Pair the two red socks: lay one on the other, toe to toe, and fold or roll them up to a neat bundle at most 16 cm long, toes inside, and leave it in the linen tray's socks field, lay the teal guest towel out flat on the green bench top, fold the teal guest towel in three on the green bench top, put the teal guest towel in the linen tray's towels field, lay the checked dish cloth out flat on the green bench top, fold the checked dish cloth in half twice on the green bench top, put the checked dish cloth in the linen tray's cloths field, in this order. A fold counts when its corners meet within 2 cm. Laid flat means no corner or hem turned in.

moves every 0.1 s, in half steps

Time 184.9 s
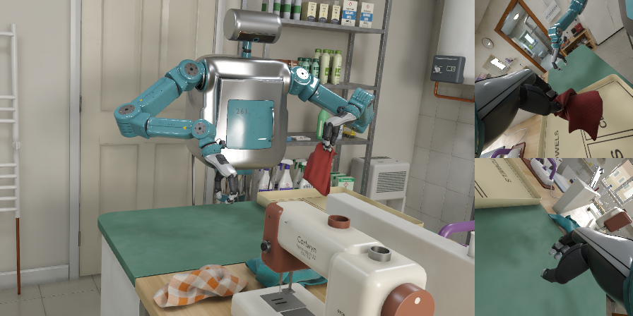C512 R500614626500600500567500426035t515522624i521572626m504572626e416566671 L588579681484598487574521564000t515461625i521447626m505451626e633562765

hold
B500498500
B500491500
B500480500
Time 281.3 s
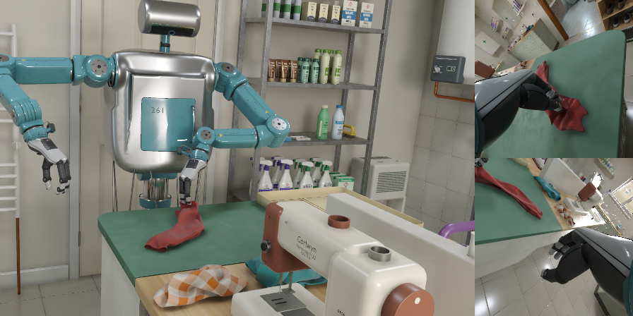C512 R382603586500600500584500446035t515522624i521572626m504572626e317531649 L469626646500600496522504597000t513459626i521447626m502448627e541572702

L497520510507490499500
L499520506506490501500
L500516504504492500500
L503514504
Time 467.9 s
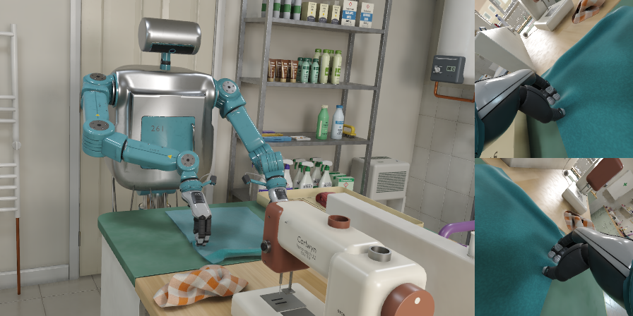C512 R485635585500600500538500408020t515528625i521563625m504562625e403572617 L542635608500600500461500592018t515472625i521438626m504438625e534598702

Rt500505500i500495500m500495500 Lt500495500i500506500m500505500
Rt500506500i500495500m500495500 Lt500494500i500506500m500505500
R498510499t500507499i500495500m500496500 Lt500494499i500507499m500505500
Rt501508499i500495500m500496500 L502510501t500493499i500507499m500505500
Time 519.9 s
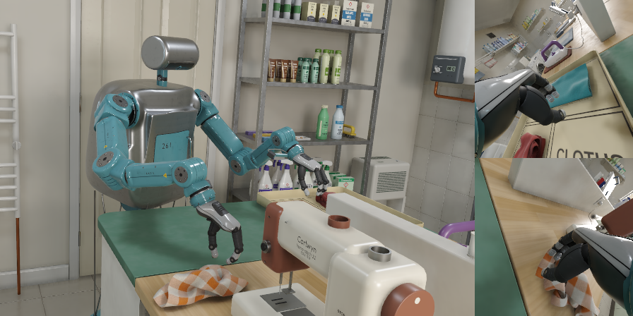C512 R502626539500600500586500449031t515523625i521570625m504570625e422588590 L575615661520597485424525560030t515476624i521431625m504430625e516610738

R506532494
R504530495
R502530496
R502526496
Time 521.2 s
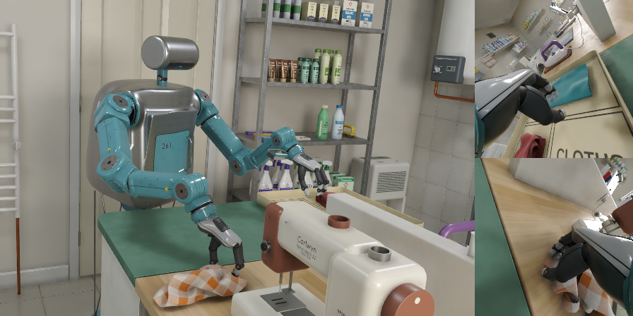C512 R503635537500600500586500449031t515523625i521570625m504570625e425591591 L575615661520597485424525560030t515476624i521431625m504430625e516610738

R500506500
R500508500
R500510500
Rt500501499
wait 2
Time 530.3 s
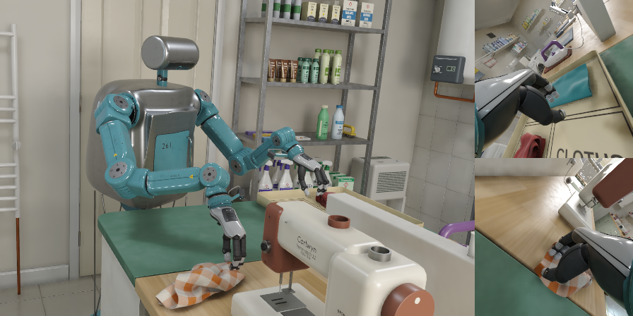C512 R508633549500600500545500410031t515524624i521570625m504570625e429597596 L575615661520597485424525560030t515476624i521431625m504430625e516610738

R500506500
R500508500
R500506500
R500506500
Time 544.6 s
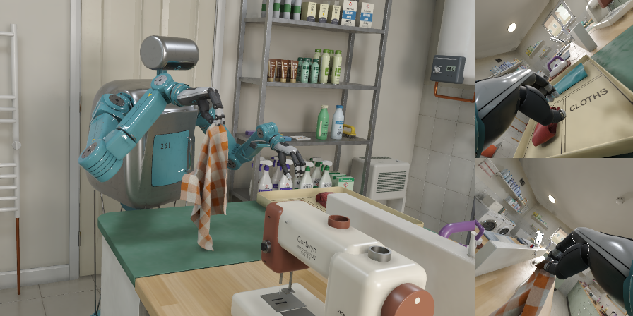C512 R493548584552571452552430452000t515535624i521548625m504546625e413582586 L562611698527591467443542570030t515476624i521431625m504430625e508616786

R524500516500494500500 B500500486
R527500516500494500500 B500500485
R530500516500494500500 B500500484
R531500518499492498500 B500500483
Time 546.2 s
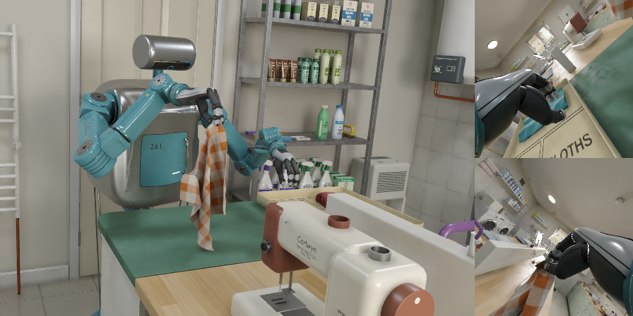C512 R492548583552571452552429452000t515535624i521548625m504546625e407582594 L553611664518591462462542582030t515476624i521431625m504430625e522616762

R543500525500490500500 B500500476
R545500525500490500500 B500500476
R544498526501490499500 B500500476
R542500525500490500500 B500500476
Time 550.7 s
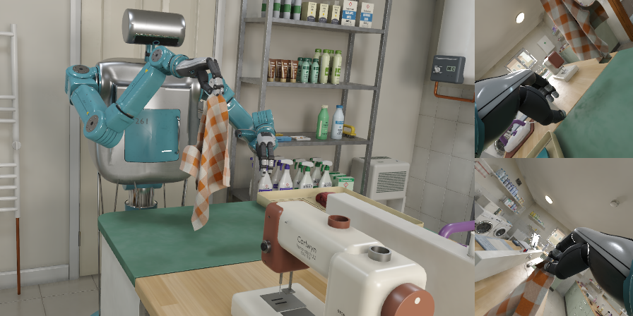C512 R491528582551571451551429451000t515535624i521548625m504546625e406567621 L529591625505590458489543590030t515476624i521431625m504430625e534590731

hold
hold
hold
hold
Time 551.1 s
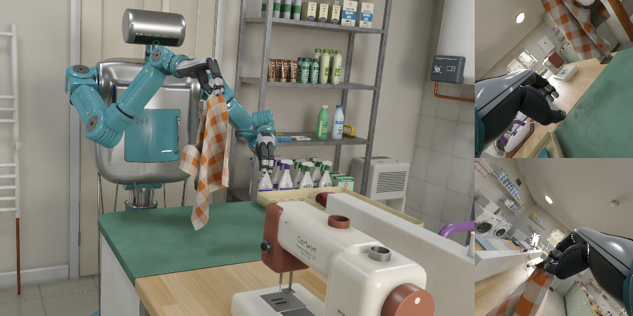C512 R491529583551571451551429451000t515535624i521548625m504546625e406567621 L529591625505590458489543590030t515476624i521431625m504430625e534590731

hold
hold
hold
hold
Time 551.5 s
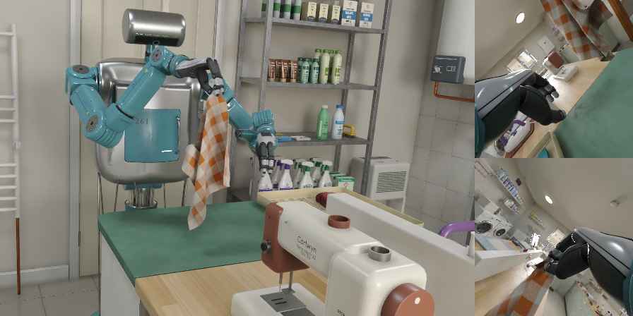C512 R491529582551571451551429451000t515535624i521548625m504546625e406567621 L529591625505590458489543590030t515476624i521431625m504430625e534590731

hold
hold
hold
hold
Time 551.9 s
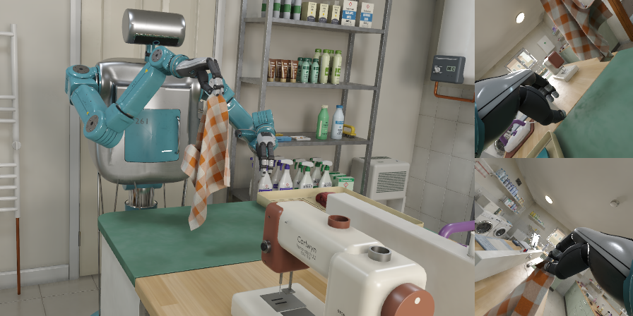C512 R491529582551571451551429451000t515535624i521548625m504546625e406567621 L529591625505590458489543590030t515476624i521431625m504430625e534590731

hold
hold
hold
hold
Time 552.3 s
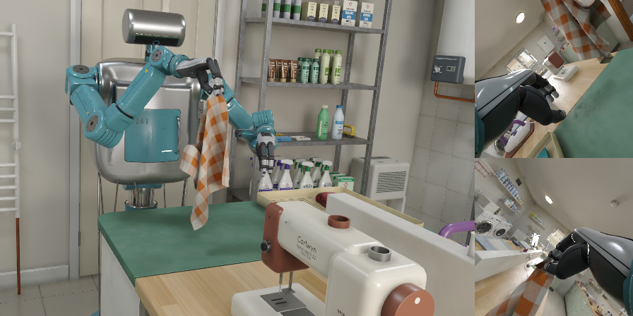C512 R491529582551571451551429451000t515535624i521548625m504546625e406567621 L529591625505590458489543590030t515476624i521431625m504430625e534590731

hold
hold
hold
hold
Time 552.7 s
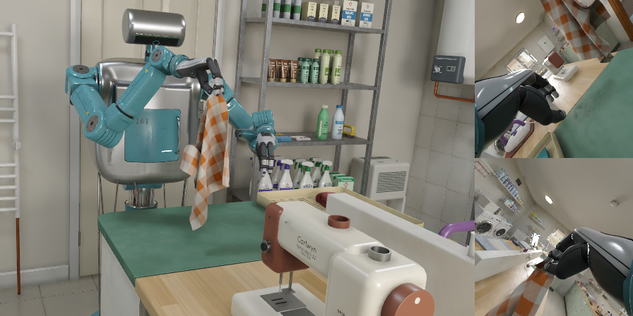C512 R491529583551571451551429451000t515535624i521548625m504546625e406567621 L529591625505590458489543590030t515476624i521431625m504430625e534590731

hold
hold
hold
hold
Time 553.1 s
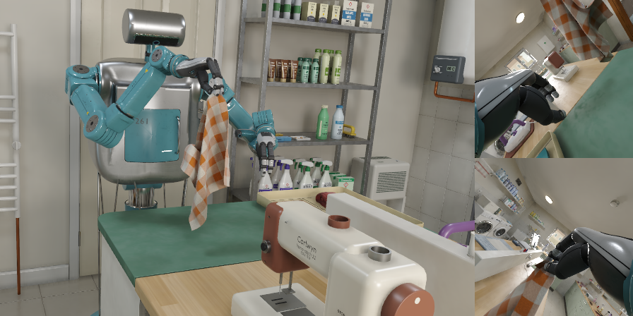C512 R491529583551571451551429451000t515535624i521548625m504546625e406567621 L529591625505590458489543590030t515476624i521431625m504430625e534590731

hold
hold
hold
hold
hold
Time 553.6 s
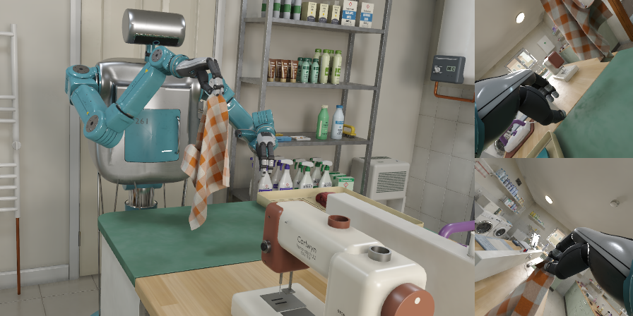C512 R491529583551571451551429451000t515535624i521548625m504546625e406567621 L529591625505590458489543590030t515476624i521431625m504430625e534590731

hold
hold
hold
hold
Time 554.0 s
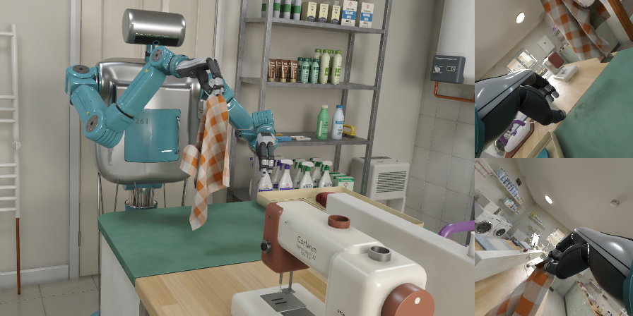C512 R491529583551571451551429451000t515535624i521548625m504546625e406567621 L529591625505590458489543590030t515476624i521431625m504430625e534590731

hold
hold
hold
hold
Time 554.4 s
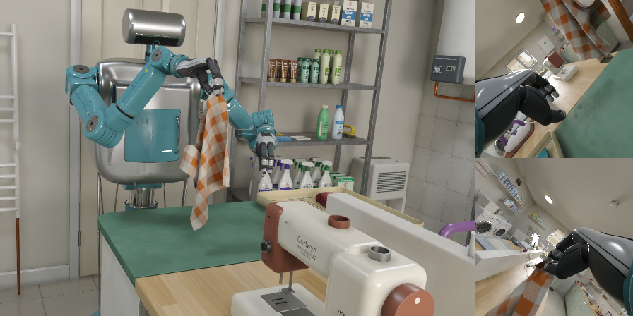C512 R491529583551571451551429451000t515535624i521548625m504546625e406567621 L529591625505590458489543590030t515476624i521431625m504430625e534590731

hold
hold
hold
hold
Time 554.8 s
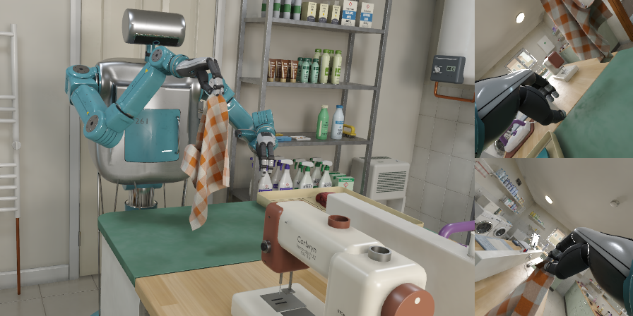C512 R491529583551571451551429451000t515535624i521548625m504546625e406567621 L529591625505590458489543590030t515476624i521431625m504430625e534590731

hold
hold
hold
hold
hold
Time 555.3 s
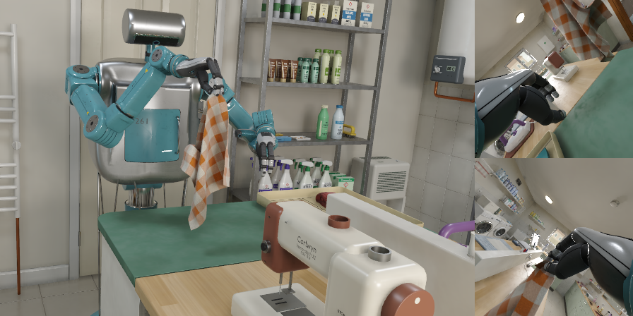C512 R491529583551571451551429451000t515535624i521548625m504546625e406567621 L529591625505590458489543590030t515476624i521431625m504430625e534590731

hold
hold
hold
hold
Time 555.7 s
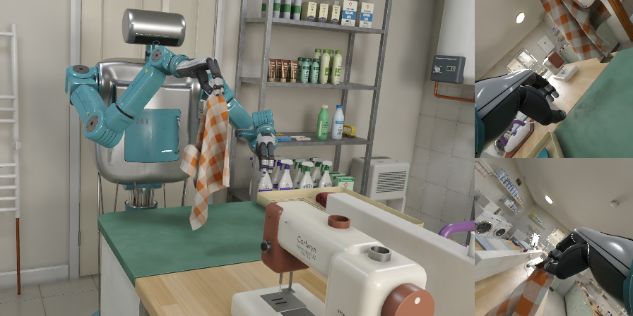C512 R491529583551571451551429451000t515535624i521548625m504546625e406567621 L529591625505590458489543590030t515476624i521431625m504430625e534590731

hold
hold
R477502465e466488475 L504500506
R454504429501502503500e428472450 L508502511
R443508420503504504500e418466449 L513502515
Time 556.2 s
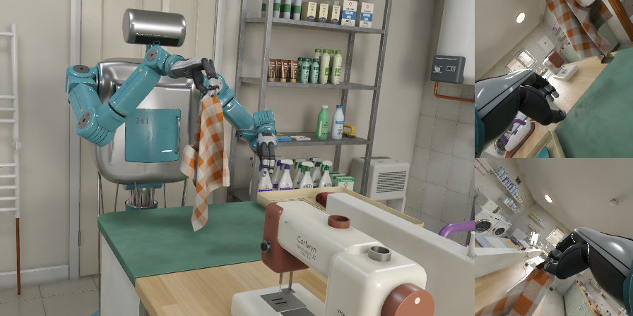C512 R486529575550571451551430450000t515535624i521548625m504546625e399564616 L530591626505590458489543590030t515476624i521431625m504430625e534590732

R447512430504504502500e431478467 L517502519502498501500
R458520444504504502500 L524504525
R466526455501504503500 L526506528
R474532467501504503500 L528508529
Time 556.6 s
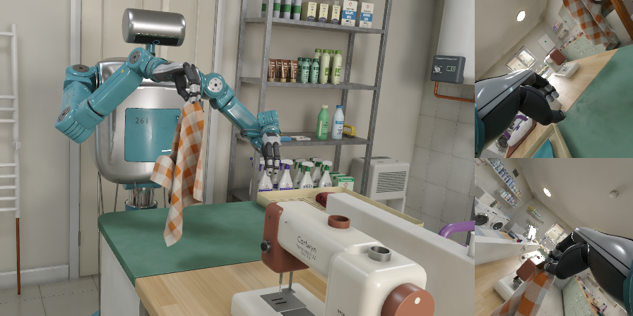C512 R476533563547573451551432447000t515535624i521548625m504546625e387562612 L535592631505591458488542590030t515476624i521431625m504430625e536587739

R483536481504504502500 L530508530
R495552493505504504500 L538508536
R504568502505502507500 L545506541
R506580510505500507500 L547506545
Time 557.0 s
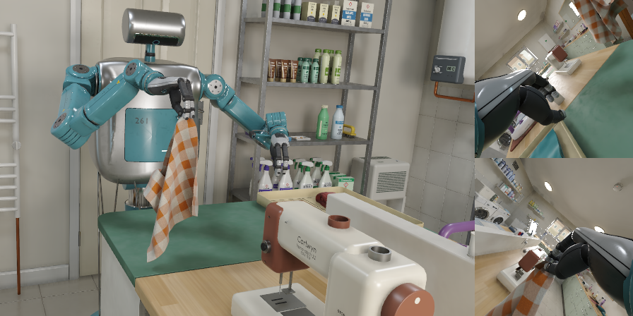C512 R474544560544576452552435444000t515535624i521548625m504546625e385568613 L543593638505591458488542590030t515476624i521431625m504430625e538582749

R505580513506500505500 L545504546
R505574518508500506500e489532513 L538504541
R510568525509500509500 L534506536
R518562533509500509500 L531506533
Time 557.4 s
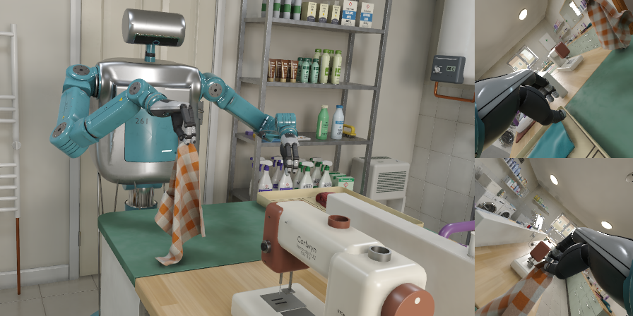C512 R476561564540581457555441441000t515535624i521548625m504546625e383575616 L552594647505591458488542590030t515476624i521431625m504430625e538577759

R523556540507500508500 L530504530
R525552545507498508500 L527504526
R527550546507498508500e511510510 L522506524
R527550546509500509500e507500503 L516504517
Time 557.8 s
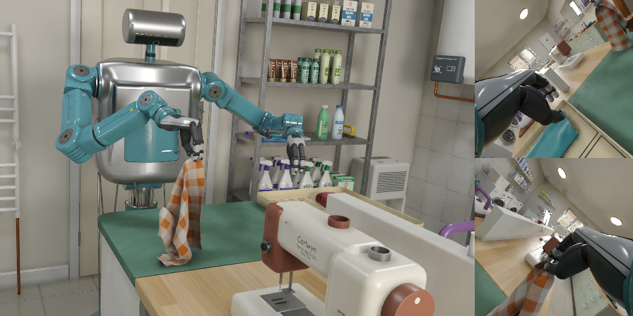C512 R480571573536585461558447438000t515535624i521548625m504546625e386579620 L557595652505591458488542590030t515476624i521431625m504430625e537574763

R523548544509500509500 L511502510
R521550543507500508500 L505500504
R522554542507500508500
R523550540510498507500
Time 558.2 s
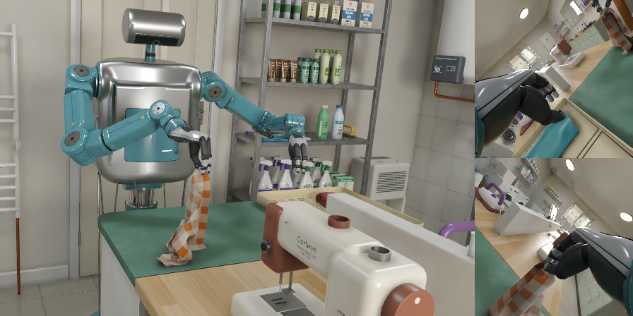C512 R485582582531589466561454435000t515535624i521548625m504546625e390582623 L559595654505591458488542590030t515476624i521431625m504430625e537574764

R523548540510498507500
R522550542507500508500
R522550542507500508500
R522548542507500508500e519510516
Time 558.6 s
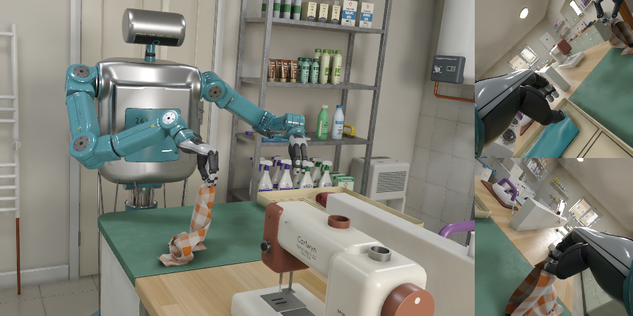C512 R491595592526593473564463433000t515535624i521548625m504546625e394585628 L559595654505591458488542590030t515476624i521431625m504430625e537574764

R524546543507498508500
R524542543507498508500
R523542544509500509500
R523542544510500507500e524502518
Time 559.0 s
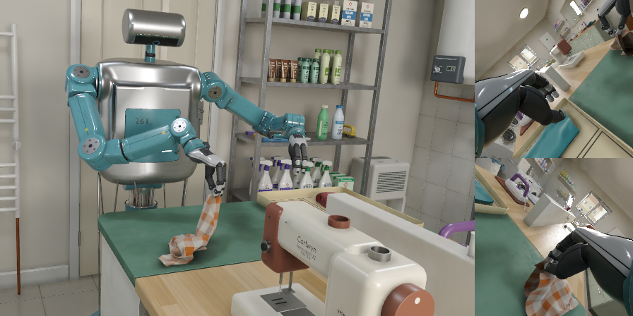C512 R496604602520596479566471431000t515535624i521548625m504546625e400587632 L559595654505591458488542590030t515476624i521431625m504430625e537574764

R522542542508500506500e520490505
R523540540507498508500e519480493
R523538540507498508500e522474491
R523536540507500508500e526474492
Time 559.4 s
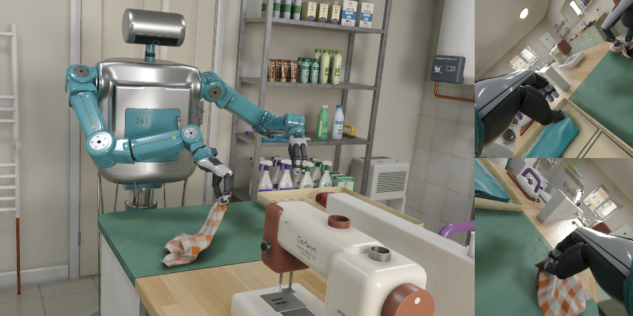C512 R501613611515598484568478430000t515535624i521548625m504546625e404584631 L559595654505591458488542590030t515476624i521431625m504430625e537574764

R520534541509500509500e527474495
R520534541510500507500e530476501
R523530540508498506500e531478508
R522528542507498508500e534480512
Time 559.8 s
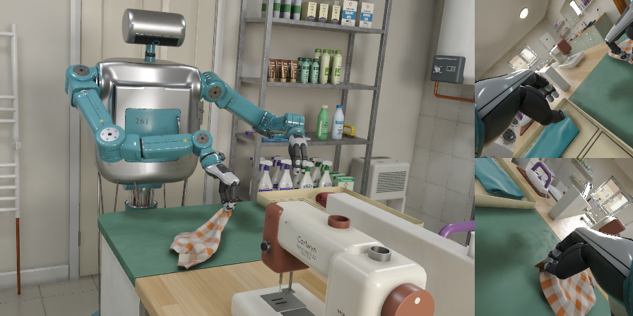C512 R505621620510599490569486429000t515535624i521548625m504546625e410579632 L559595654505591458488542590030t515476624i521431625m504430625e537574764

R520530543509500509500e535482515
R520528541509500509500e534482516
R523526540507498508500e536482522
R521524539507498508500
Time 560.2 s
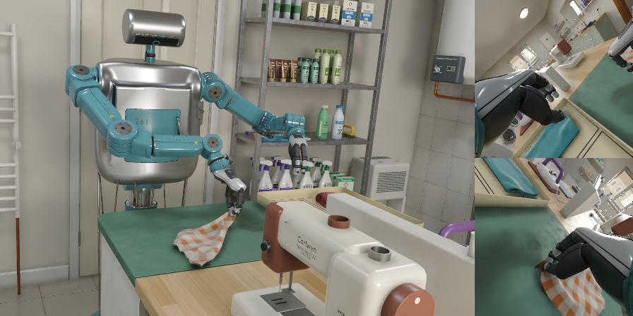C512 R510627629503600496570495429000t515535624i521548625m504546625e418575636 L559595654505591458488542590030t515476624i521431625m504430625e537574764

R518522535508500506500
R511514523
hold
hold
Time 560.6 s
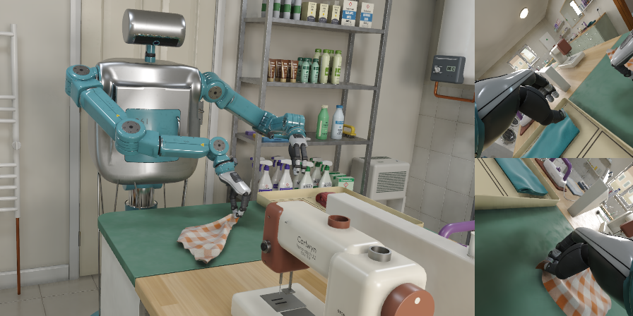C512 R512630634500600500570500429000t515535624i521548625m504546625e422575640 L559595654505591458488542590030t515476624i521431625m504430625e537574764

hold
hold
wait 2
L497500501
hold
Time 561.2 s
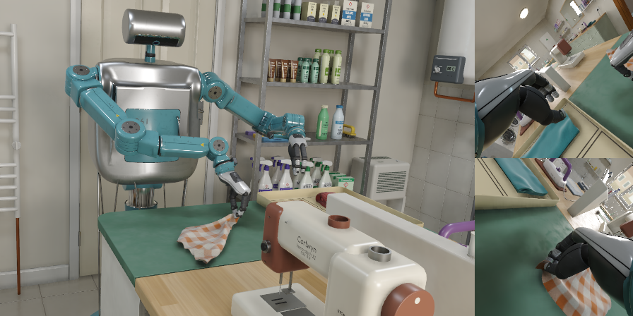C512 R512630634500600500570500429000t515535624i521548625m504546625e422575640 L559595654505591458488542590030t515476624i521431625m504430625e537574764

hold
hold
R502508501500504500500
R505514504500508500500
R505516504502510501500
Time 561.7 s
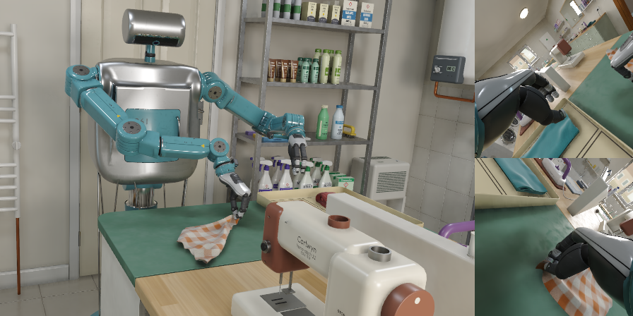C512 R513631634500600500568500427000t515535624i521548625m504546625e423575641 L559595654505591458488542590030t515476624i521431625m504430625e537574764

R504514502502510501500
R502510501500506500500
hold
hold
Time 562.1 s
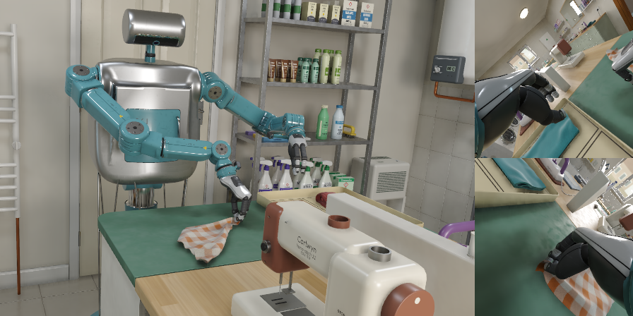C512 R513633635500600500565500424000t515535624i521548625m504546625e424575644 L559595654505591458488542590030t515476624i521431625m504430625e537574764

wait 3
Rt501509497i499497498m500502499
Rt500497500i500511501m500515501
Rt500490501i500518502m500520502
Rt500487501i500520500m500516500
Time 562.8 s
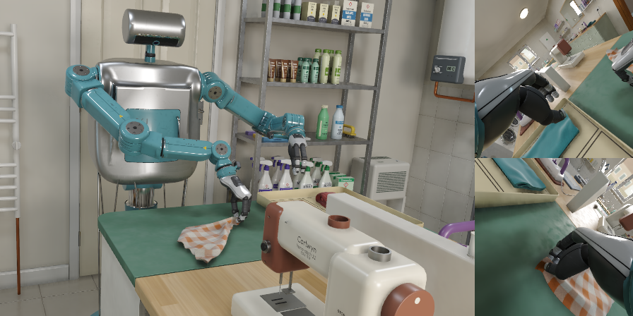C512 R513633634500600500565500424009t515533623i521556626m504558626e424575644 L559595654505591458488542590030t515476624i521431625m504430625e537574764

Rm500512500
Rt500496500i500506499
hold
hold
